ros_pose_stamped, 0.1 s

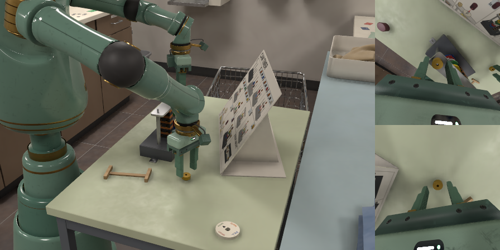R 413 -317 36, 0 0 -100, -83 -55 0, 46. L 464 -3 165, 0 0 -100, -1 -100 0, 41. Base. Camera 189 -1278 662, 20 87 -44, 97 -23 0
right_pose: {position: {x: 0.4125, y: -0.3166, z: 0.0364}, orientation: {x: 0.881, y: -0.472, z: -0.002, w: 0.000}}
right_gripper: {position: 0.0458}
left_pose: {position: {x: 0.4641, y: -0.0028, z: 0.1652}, orientation: {x: -1.000, y: 0.005, z: -0.001, w: 0.001}}
left_gripper: {position: 0.0407}
base: {forward: 0.0000, left: 0.0000, turn_left: 0.000}

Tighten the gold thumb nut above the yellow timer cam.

left_pose: {position: {x: 0.4638, y: -0.0023, z: 0.1648}, orientation: {x: -0.992, y: -0.124, z: -0.001, w: 0.001}}
base: {forward: 0.0001, left: 0.0000, turn_left: 0.000}
